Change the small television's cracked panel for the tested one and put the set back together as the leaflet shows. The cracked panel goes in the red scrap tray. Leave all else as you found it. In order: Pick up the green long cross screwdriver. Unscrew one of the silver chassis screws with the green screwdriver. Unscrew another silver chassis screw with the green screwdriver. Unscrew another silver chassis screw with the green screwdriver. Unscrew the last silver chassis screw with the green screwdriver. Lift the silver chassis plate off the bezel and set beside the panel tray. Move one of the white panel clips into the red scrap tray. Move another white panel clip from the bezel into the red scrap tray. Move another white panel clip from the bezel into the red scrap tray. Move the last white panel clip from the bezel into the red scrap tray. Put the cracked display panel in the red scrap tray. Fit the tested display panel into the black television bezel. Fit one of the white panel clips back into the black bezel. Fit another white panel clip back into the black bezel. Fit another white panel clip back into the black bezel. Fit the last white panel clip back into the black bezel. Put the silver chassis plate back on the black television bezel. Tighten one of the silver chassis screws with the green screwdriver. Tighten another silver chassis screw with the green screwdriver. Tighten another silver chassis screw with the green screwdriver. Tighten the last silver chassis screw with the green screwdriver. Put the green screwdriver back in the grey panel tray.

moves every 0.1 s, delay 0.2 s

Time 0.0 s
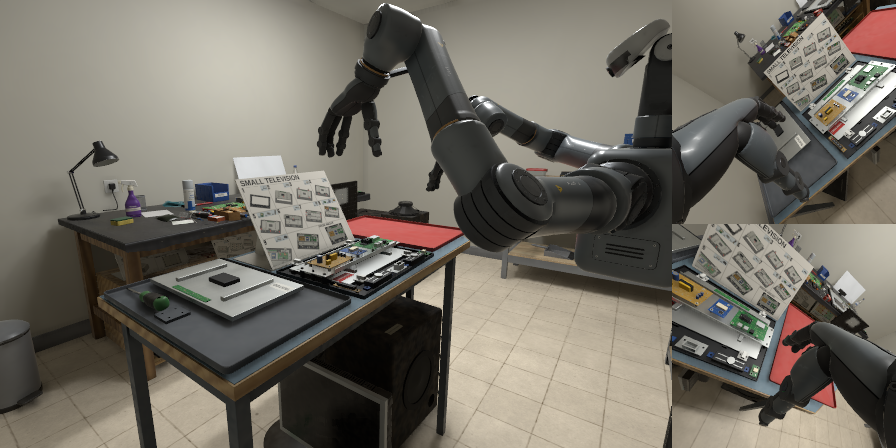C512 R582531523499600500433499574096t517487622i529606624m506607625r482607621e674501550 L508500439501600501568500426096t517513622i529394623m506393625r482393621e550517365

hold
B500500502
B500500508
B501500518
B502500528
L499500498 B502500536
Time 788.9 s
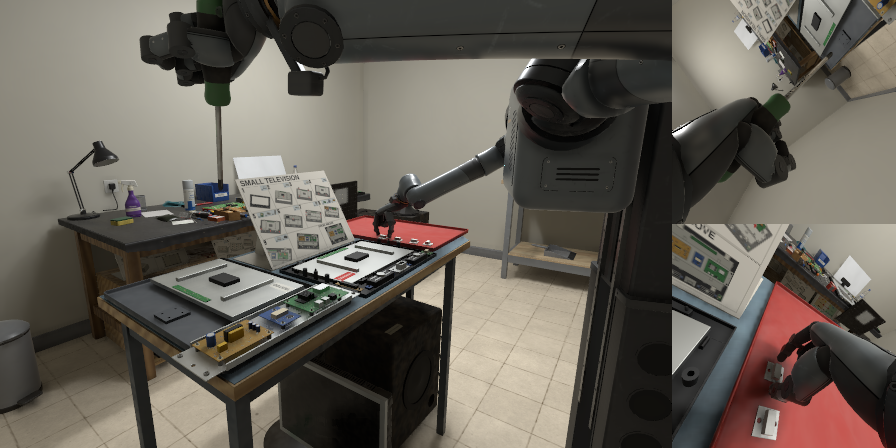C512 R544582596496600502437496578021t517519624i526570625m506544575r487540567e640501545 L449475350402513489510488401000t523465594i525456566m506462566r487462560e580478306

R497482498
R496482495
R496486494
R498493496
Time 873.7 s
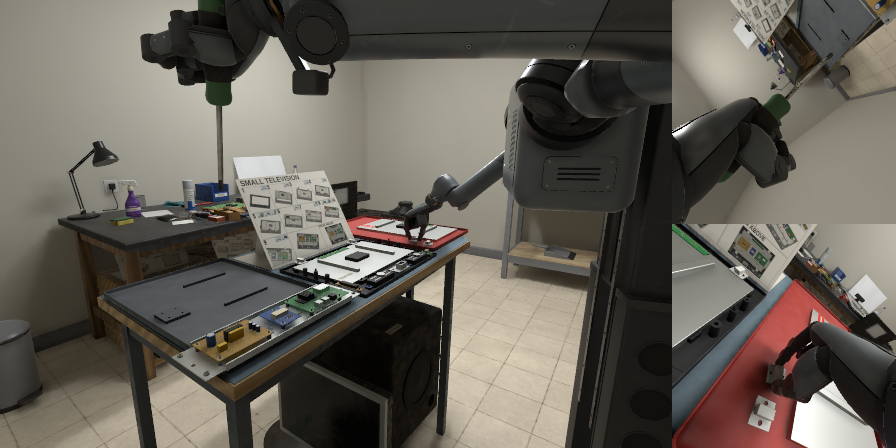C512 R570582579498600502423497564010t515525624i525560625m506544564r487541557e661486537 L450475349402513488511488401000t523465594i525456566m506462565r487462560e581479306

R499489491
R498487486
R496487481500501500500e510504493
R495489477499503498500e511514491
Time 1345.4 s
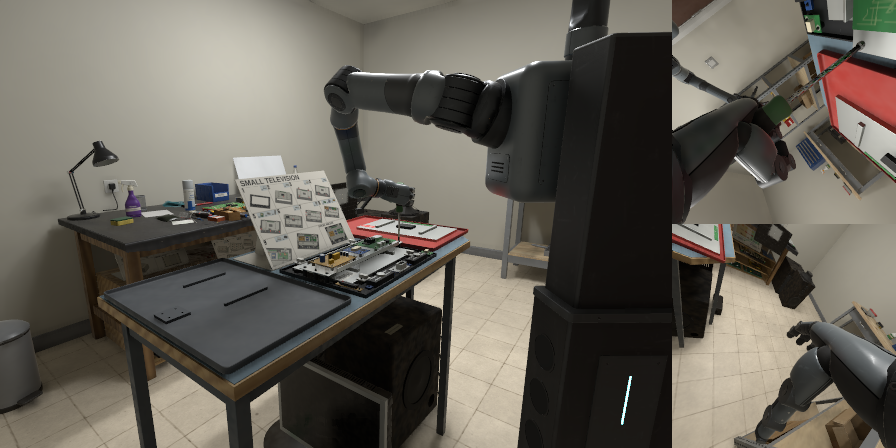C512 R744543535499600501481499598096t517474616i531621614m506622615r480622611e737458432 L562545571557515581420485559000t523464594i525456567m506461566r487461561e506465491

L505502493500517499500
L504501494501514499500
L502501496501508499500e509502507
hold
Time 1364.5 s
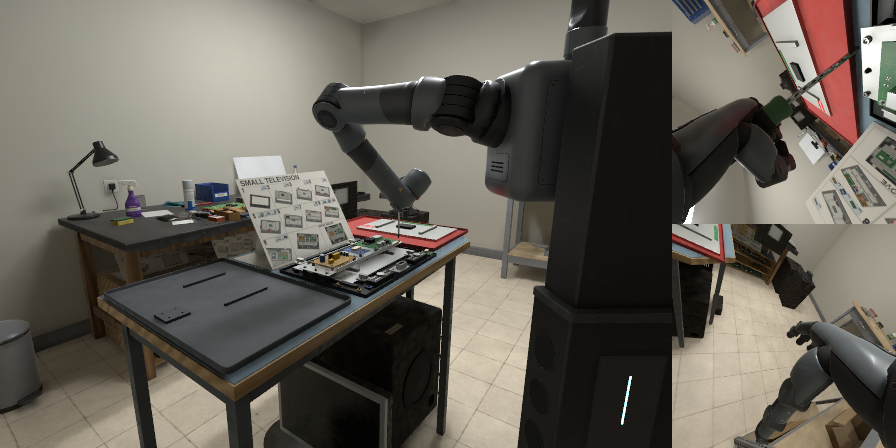C512 R744543535499600501481499598096t517474616i531621614m506622615r480622611e737458432 L538542569425517564434484426000t523465594i525456567m506461566r487464559e498476484

L496499492500481500500
L496499492500481500500
L497500492500481500500
L498500492500481500500
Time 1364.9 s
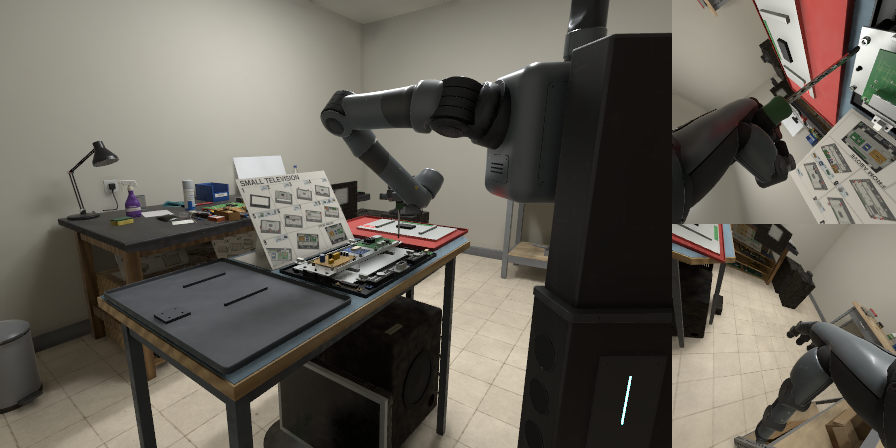C512 R744543535499600501481499598096t517474616i531621614m506622615r480622611e737458432 L536542564410516540457484411000t523465594i525456567m506461565r487464559e503479490

L499500492500481500500
L499500492500481500500e515510513
Re500500500 L499500492500481500500e515508512
L500501491500482500500e519498516
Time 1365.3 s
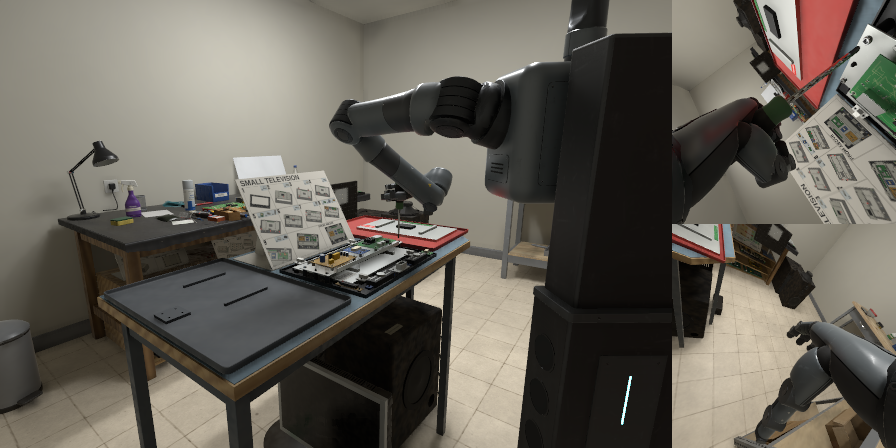C512 R744543535499600501481499598096t517474616i531621614m506622615r480622611e737458432 L534542560402516514484484403000t523465594i525456567m506461565r487463559e509484496

L501502491499482500500e528475523
Re500501500 L502500492500481499500e536462525
L501498492501481500500e535467520
L502498491500481500500e532476515
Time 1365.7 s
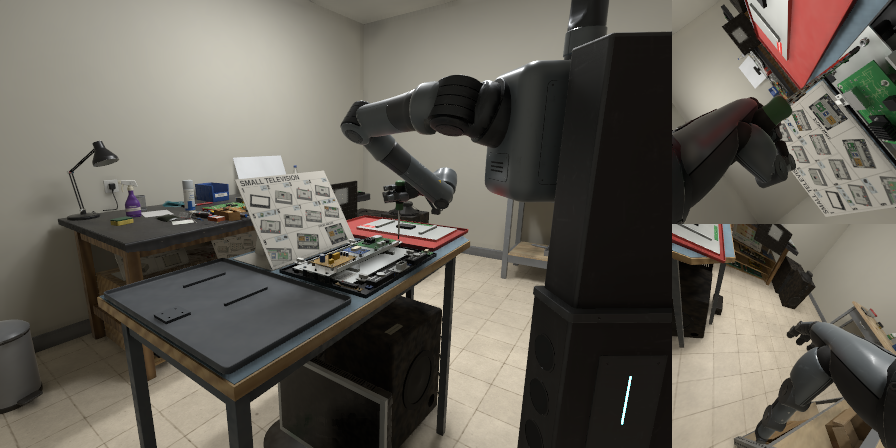C512 R744543535499600501481499598096t517474616i531621614m506622615r480622611e737458432 L534543555402516486511483402000t523465594i525456567m506461565r487463559e518481503

L502499491500481499500e528483511
L502500492500481499500e525488509
L502501493500482499500e523492508
L502501494501484499500e519494506
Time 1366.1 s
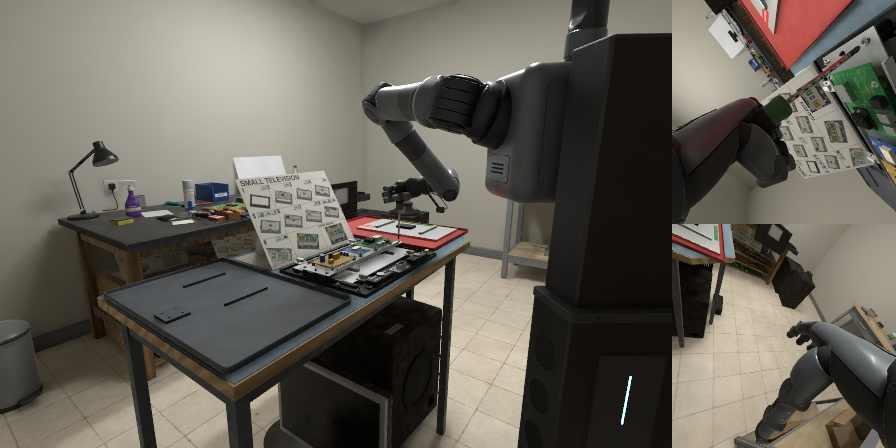C512 R744543535499600501481499598096t517474616i531621614m506622615r480622611e737459432 L535543550410515459538484409000t523465594i525456567m506461565r487463559e532470510

L503500495501487499500e514496504
L503499495500490499500e510497502
L502499496500493500500e508498501
L501499498500496500500e505499501
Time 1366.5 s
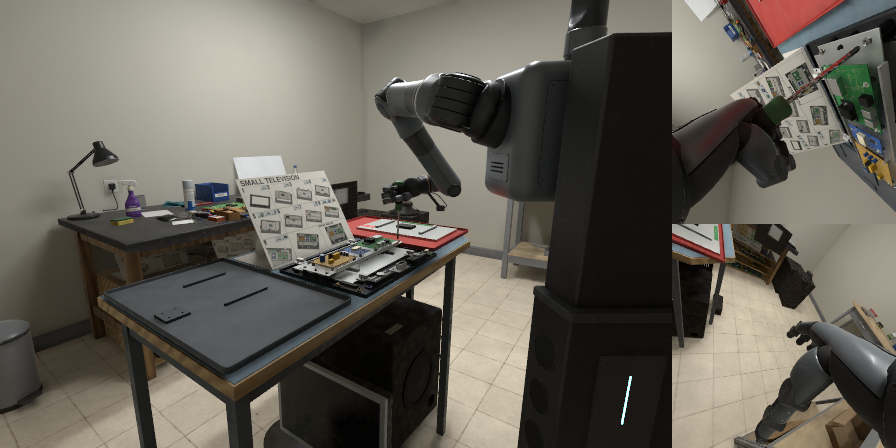C512 R744543536499600501481499598096t517474616i531621614m506622615r480622611e737458432 L537543546422516439559484421000t523465594i525456567m506461565r487463559e540468513

hold
hold
hold
hold
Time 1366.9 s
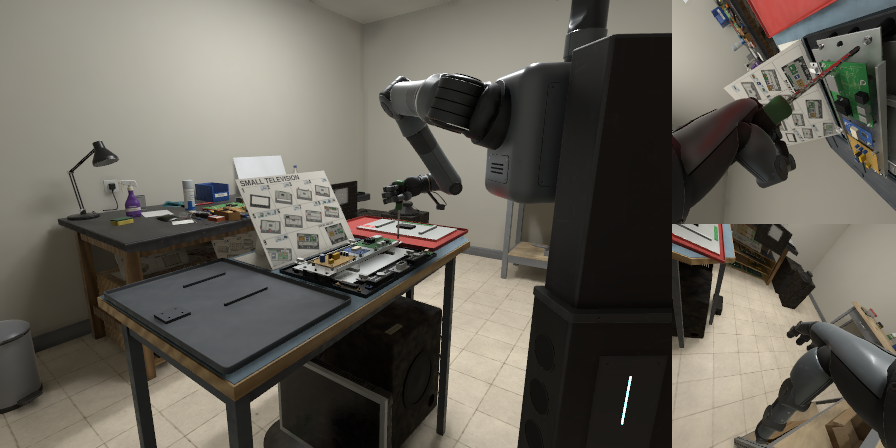C512 R744543536499600501481499598096t517474616i531621614m506622615r480622611e737459432 L538543545427516434564484425000t523465594i525456567m506461565r487463559e542467514

hold
L499500499
hold
L499501500
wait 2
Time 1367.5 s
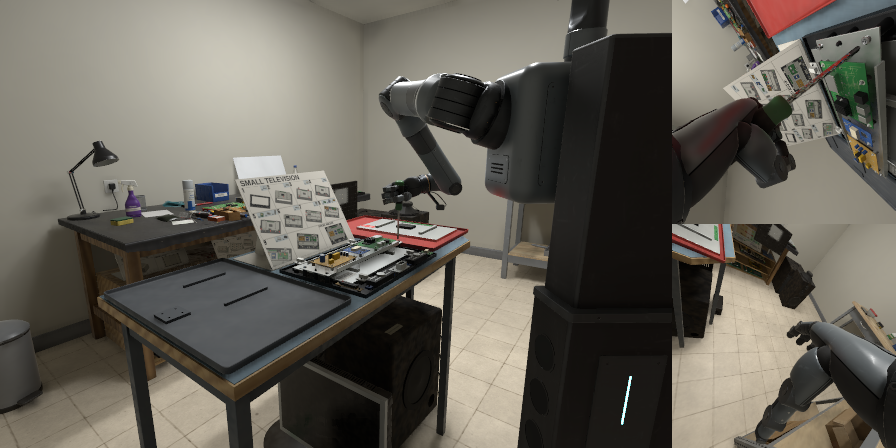C512 R744543535499600501481499598096t517474616i531621614m506622615r480622611e737459432 L537543545427516434564484425000t523464594i525456567m506461565r487463559e542467514

hold
L502499500
L503498500501500499500e506494501
L503498500
hold
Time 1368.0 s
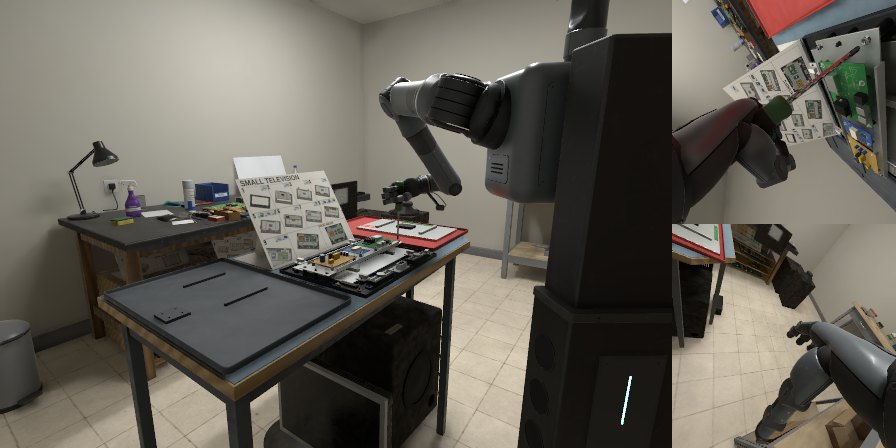C512 R744543535499600501481499598096t517474616i531621614m506622615r480622611e737459432 L538543545427516434564484425000t523465594i525456567m506461565r487463559e542468514

L500500500
hold
hold
L500501500
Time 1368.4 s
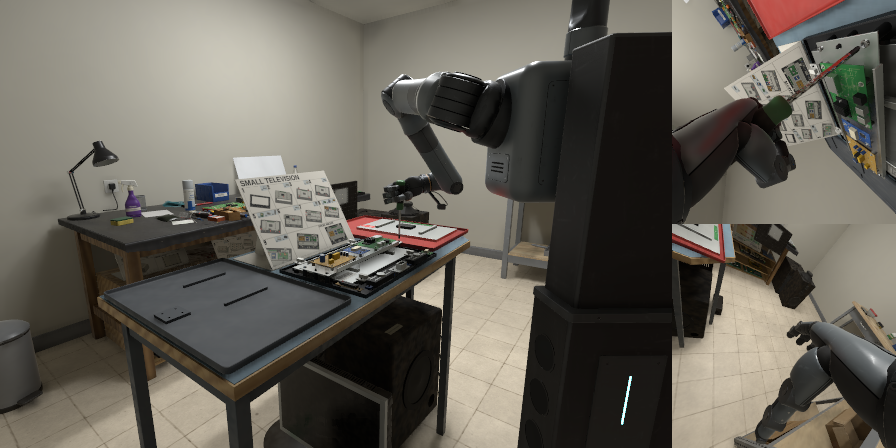C512 R744543535499600501481499598096t517474616i531621614m506622615r480622611e737458432 L538543545427517434564484425000t523465594i525456567m506461565r487463559e544466514

L500503499e506498501
L501504499e509496501
L501502500e508497501
L500502500e504499501
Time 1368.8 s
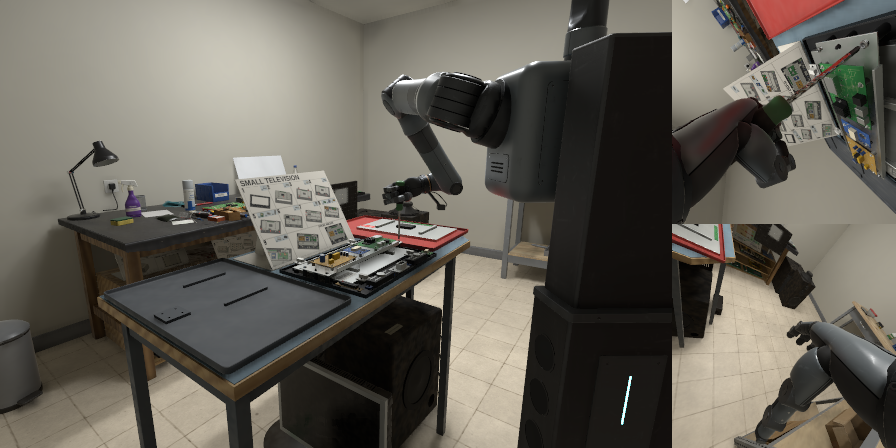C512 R744543535499600501481499598096t517474616i531621614m506622615r480622611e737458432 L538544545427517434564484425000t523465594i525456567m506461565r487463559e545466514

L500502500
hold
hold
hold
